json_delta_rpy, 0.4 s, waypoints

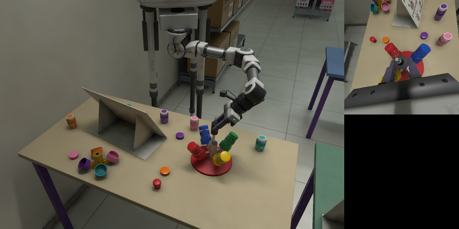R 750 107 217, -14 -60 -79, -97 24 -1, 31. Base. Camera 1608 -149 926, -80 6 -59, 9 100 -2

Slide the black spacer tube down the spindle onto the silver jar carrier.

{"arm": {"position": {"x": -1.1, "y": 0.0, "z": -44.7}, "rotation": {"roll": 0.1, "pitch": 0.0, "yaw": 0.0}, "grip": 0.00}, "base": {"forward": -0.1, "left": 0.0, "turn_left": 0.0}}
